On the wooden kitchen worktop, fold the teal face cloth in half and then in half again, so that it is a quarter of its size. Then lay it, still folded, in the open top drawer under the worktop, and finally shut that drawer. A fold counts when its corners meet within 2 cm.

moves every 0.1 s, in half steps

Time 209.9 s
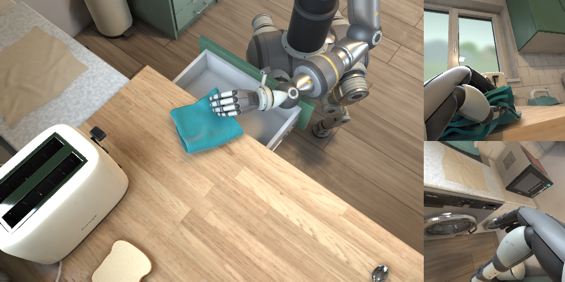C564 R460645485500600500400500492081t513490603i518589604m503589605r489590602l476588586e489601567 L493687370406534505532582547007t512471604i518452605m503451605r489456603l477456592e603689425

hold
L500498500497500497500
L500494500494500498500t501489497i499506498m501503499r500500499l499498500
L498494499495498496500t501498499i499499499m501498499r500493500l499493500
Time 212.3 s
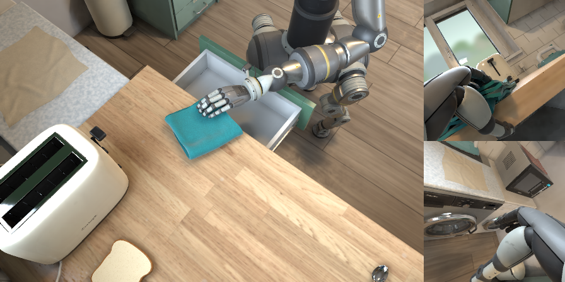C564 R460645485500600500400500492081t513490603i518589604m503589605r489590602l476588586e489601567 L489697370426559468549580534070t513500604i517417604m503417604r489419601l477423591e605687421

Lt500510499i500494500m500494501r500493501
Li500497500l500494497
Lr500497500l499494497
Ll499494497
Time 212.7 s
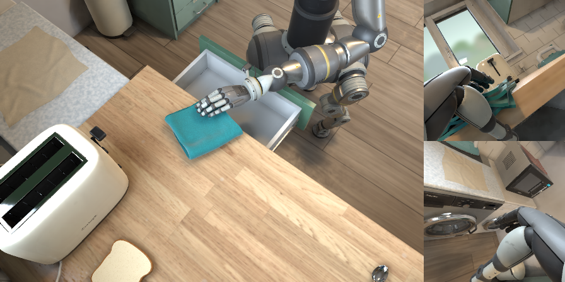C564 R460645485500600500400499492081t513490603i518589604m503589605r489590602l476588586e489601567 L489697370426559468549580534080t513509603i518411604m503411605r489412602l478419589e605687421

Lr500499500l499494497
hold
hold
L500498500
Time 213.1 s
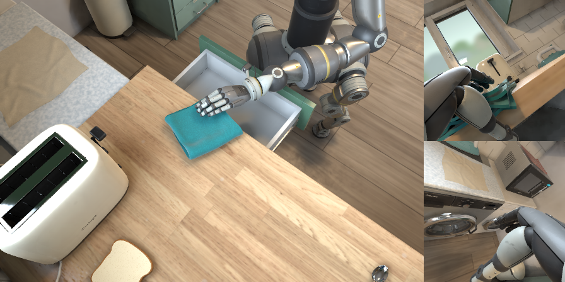C564 R460645485500600500400499492081t513490603i518589604m503589605r489590602l476588586e489601567 L489697370426559468549580534080t513510603i518411604m503411605r489411602l477413586e606687421

L502492501501496496500e514478465
L503490503502490488500
L505488504503486487500
L505488507504484485500
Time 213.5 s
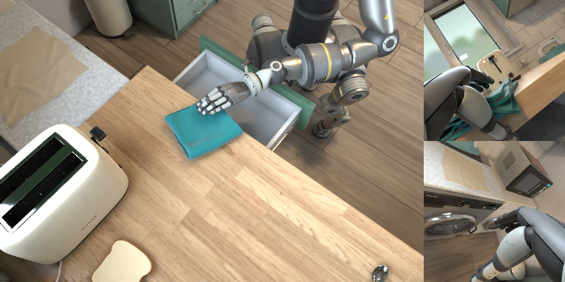C564 R460645485499600500400499492081t513490603i518589604m503589605r489590602l476588586e489601567 L490695370431563465551577538080t513510603i518411604m503411605r489411602l477413586e609680411

L504488508504482485500
L502488507504482485500
L502492507507482485500
L500492506507480485500
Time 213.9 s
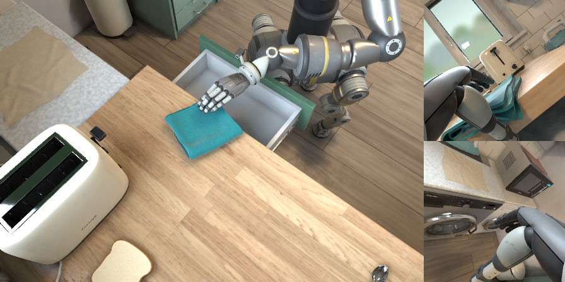C564 R460645485500600500400499492081t513490603i518589604m503589605r489590602l476588586e489601567 L491693372444572459553569548080t513510603i518411604m503411605r489411602l477413586e608676404

L499492504507480485500e475494479
L499492504510480485500
L497494503512480486500
L496496505512480486500
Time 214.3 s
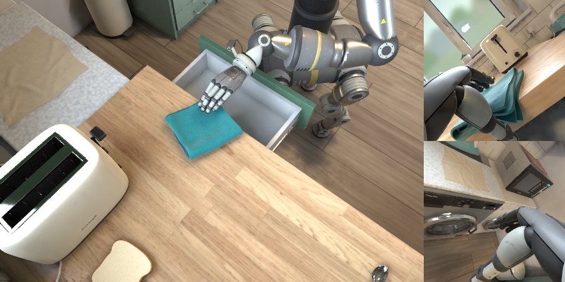C564 R460645485499600500400499492081t513490603i518589604m503589605r489590602l476588586e490601567 L491692372458580457552560561080t513510603i518411604m503411605r489411602l477413586e602676401

L496492505510480488500
L496492505512480486500
L497492503513480487500
L496492502513482490500
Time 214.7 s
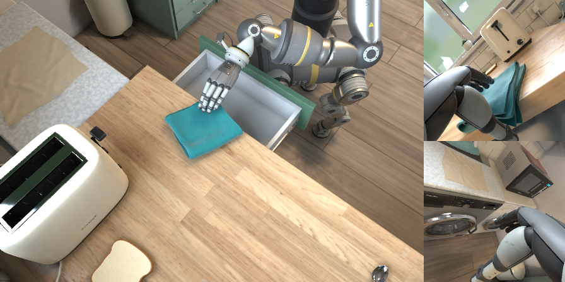C564 R460645485499600500400499492081t513490603i518589604m503589605r489590602l476588586e490601567 L491690373472587459547549573080t513510603i518411604m503411605r489411602l477413586e593679401

L496496502513482490500
L496498502513482490500e455510501
L494500500515482492500e456508502
L493500499515482492500e456508505
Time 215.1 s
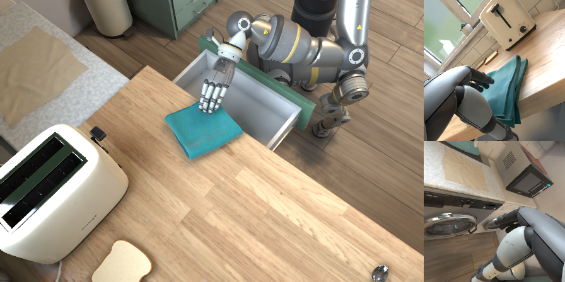C564 R460646485500600500400500492081t513490603i518589604m503589605r489590602l476588586e489601567 L491690374483592465540538583080t513510603i518411604m503411605r489411602l477413586e584681402

L494500500514482493500e460508508
L496504502512484495500
L494506500514488496500
L494508500514490496500
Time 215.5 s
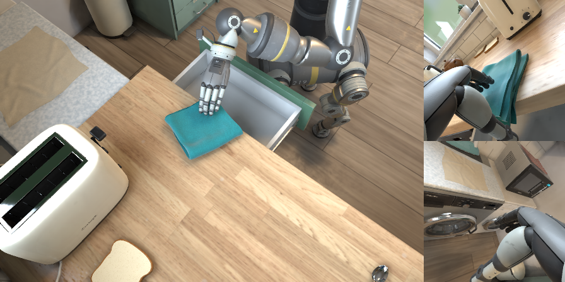C564 R460645485500600500400500492081t513490603i518589604m503589605r489590602l476588586e489601567 L490691374491596474531528591080t513510603i518411604m503411605r489411602l477413586e576683404

L498508499
L500508497
L500506494
L498502490
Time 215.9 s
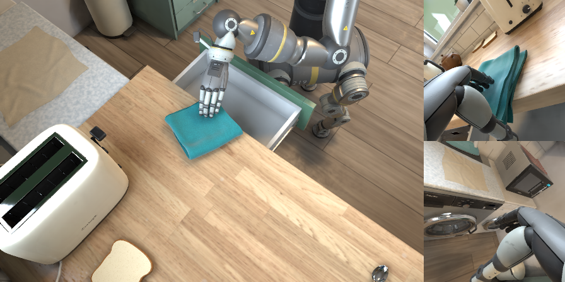C564 R460645485499600500400499492081t513490603i518589604m503589605r489590602l476588586e489601567 L489693374493597477529525592080t513510603i518411604m503411605r489411602l477413586e575683404

L496500486
L496500483
L494500482
L494500482
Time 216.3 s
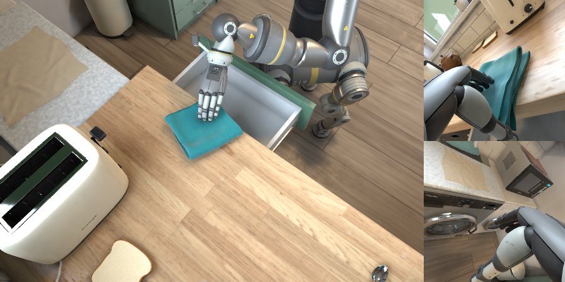C564 R460645485499600500400499492081t513490603i518589604m503589605r489590602l476588586e489601567 L488693371493597477529525592080t513510603i518411604m503411605r489411602l477413586e574682404

L494500482
L494500482
L496500483
L496500486
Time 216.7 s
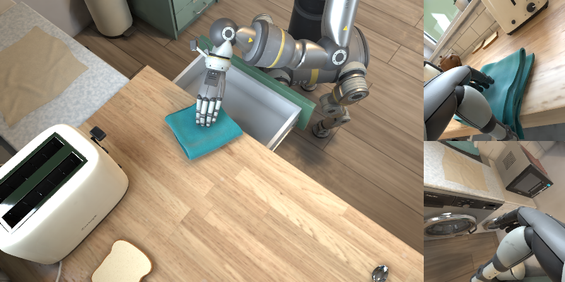C564 R460645485500600500400499492081t513490603i518589604m503589605r489590602l476588586e489601567 L487693367493597476529525592080t513510603i518411604m503411605r489411602l477413586e573682402

L495500488
L496500489
L498494493
L500486497
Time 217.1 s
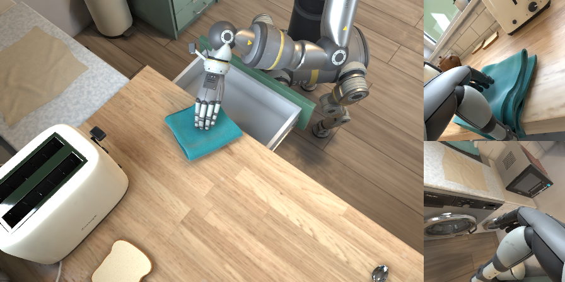C564 R460645485500600500400500492081t513490603i518589604m503589605r489590602l476588586e489601567 L487692365493597477529524592080t513510603i518411604m503411605r489411602l477413586e573681402

L500480500
L500478500
L500482500
L500488500
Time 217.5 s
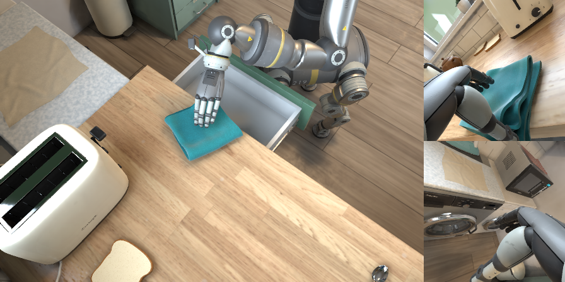C564 R460645485500600500400499492081t513490603i518589604m503589605r489590602l476588586e489601567 L487688365492597476529525592080t513510603i518411604m503411605r489411602l477413586e571680401

L500494500
hold
hold
hold
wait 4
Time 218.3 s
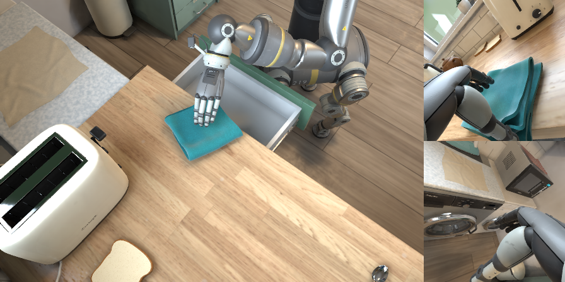C564 R460645485500600500400499492081t513490603i518589604m503589605r489590602l476588586e489601567 L487687365492597476529525592080t513510603i518411604m503411605r489411602l477413586e571680401

L500500506501498498500
L501502511e498498499
L501502514
L504502517
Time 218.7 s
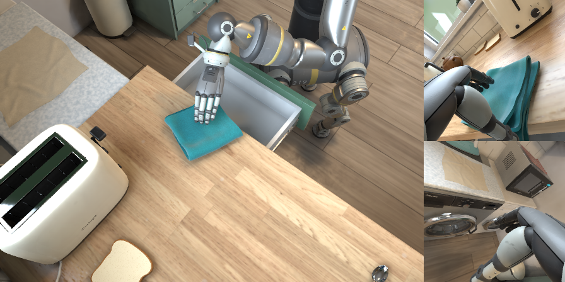C564 R460645485499600500400499492081t513490603i518589604m503589605r489590602l476588586e489601567 L487688367493597477529524593080t513510603i518411604m503411605r489411602l477413586e571680401

L505504519
L506504521
L505506519
L505508519
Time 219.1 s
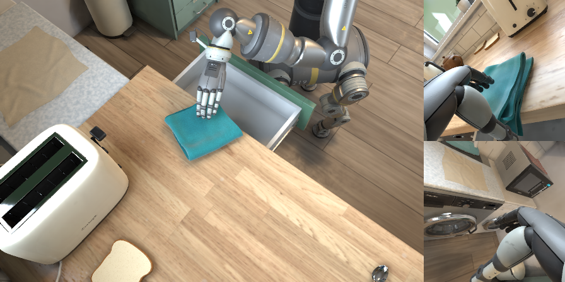C564 R460645485500600500400500492081t513490603i518589604m503589605r489590602l476588586e489601567 L488689371493597477529524593080t513510603i518411604m503411605r489411602l477413586e572681402

L506508518
L506508515
L505506512
L504506511
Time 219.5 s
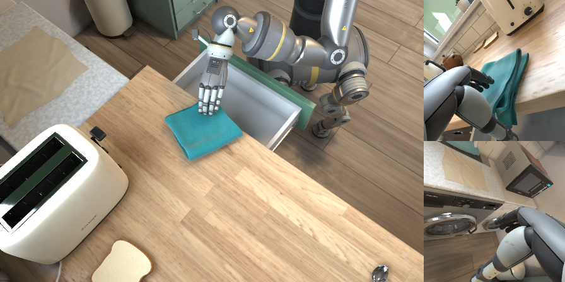C564 R460645485500600500400500492081t513490603i518589604m503589605r489590602l476588586e489601567 L489690374493597477529524593080t513510603i518411604m503411605r489411602l477413586e573683404

hold
hold
hold
L498506499502500501500
L497512497504500501500
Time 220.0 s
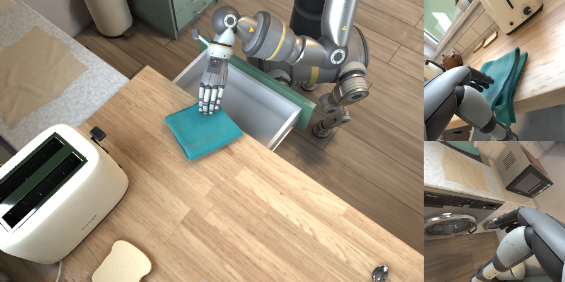C564 R460645485500600500400499492081t513490603i518589604m503589605r489590602l476588586e489601567 L489691375493597477529524593080t513510603i518411604m503411605r489411602l477413586e574683405

L500516497
L500514497504500498500
L500510497
L498504496
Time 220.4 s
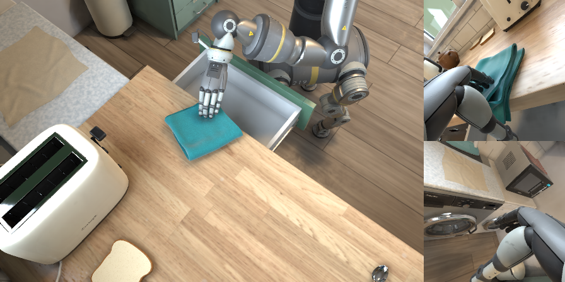C564 R460645485499600500400499492081t513490603i518589604m503589605r489590602l476588586e489601567 L489694374494598480529521593080t513510603i518411604m503411605r489411602l477413586e574683405

L498504493
L496502489
L497502487
L497502487
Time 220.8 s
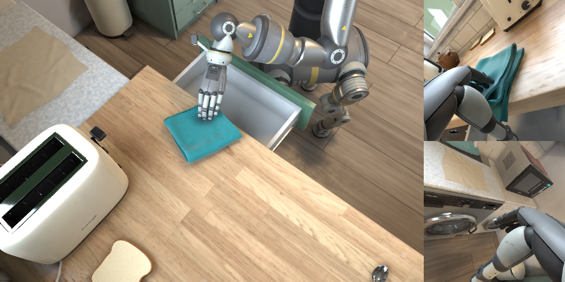C564 R460645485500600500400499492081t513490603i518589604m503589605r489590602l476588586e489601567 L488694373494598480529521593080t513510603i518411604m503411605r489411602l477413586e573683405

Li500501500
L498502496
hold
hold
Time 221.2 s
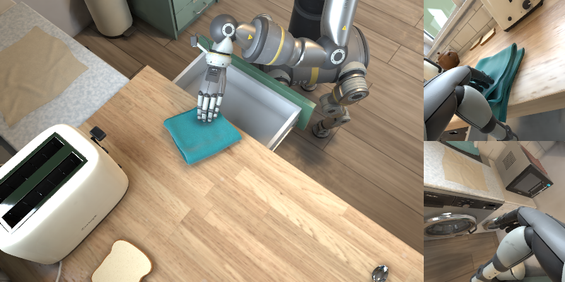C564 R460645485500600500400499492081t513490603i518589604m503589605r489590602l476588586e489601567 L488694372494598480529521593080t513510603i517412604m503411606r489411602l477413586e573683404

Lm500500501
hold
Lr501500500
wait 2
Li501501500
hold
Li501502500
Li500503501r499500500
Li500504501m500499499
Li500506502
Li500507502
Li499507502
Li499508502
